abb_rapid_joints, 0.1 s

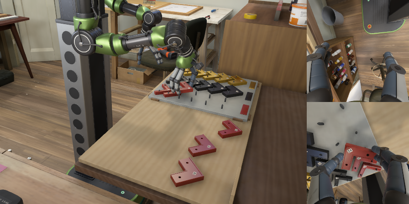R joints -8 -7 113 33 -83 126, 436 -109 963, 0 0 -100, -42 -91 0, 69, tips 0 -43 146, 12 41 147, -12 46 147. L joints -11 -51 133 1 -106 -3, 136 202 917, 26 -10 -96, -94 22 -27, 126, tips 0 75 145, 12 -74 147, -12 -74 147. Torso joints 762. Base. Camera 713 -1052 1420, -35 81 -48, 91 41 3
T_ROB_R: MoveAbsJ [-8.1,-7.1,113.4,33.2,-83.2,125.6], vmax, fine, tool0;
T_ROB_R: g_MoveTo 68.9;
T_ROB_R: Set_thumb [0.0,-42.9,145.7];
T_ROB_R: Set_index [11.5,40.6,146.8];
T_ROB_R: Set_middle [-11.5,45.6,146.9];
T_ROB_L: MoveAbsJ [-11.1,-50.9,132.6,0.7,-106.0,-3.0], vmax, fine, tool0;
T_ROB_L: g_MoveTo 126.1;
T_ROB_L: Set_thumb [0.0,75.2,145.4];
T_ROB_L: Set_index [11.5,-74.1,146.5];
T_ROB_L: Set_middle [-11.5,-74.1,146.5];
Set_torso [761.8];
Set_base [0.0,0.0,0.0];

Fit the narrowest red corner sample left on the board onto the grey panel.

T_ROB_R: MoveAbsJ [-8.1,-7.1,113.0,33.2,-82.9,125.4], vmax, fine, tool0;
T_ROB_R: g_MoveTo 54.0;
T_ROB_R: Set_thumb [0.0,-36.9,145.4];
T_ROB_R: Set_index [11.5,37.7,146.7];
T_ROB_R: Set_middle [-11.5,36.5,146.7];
Set_base [-0.1,0.1,0.0];
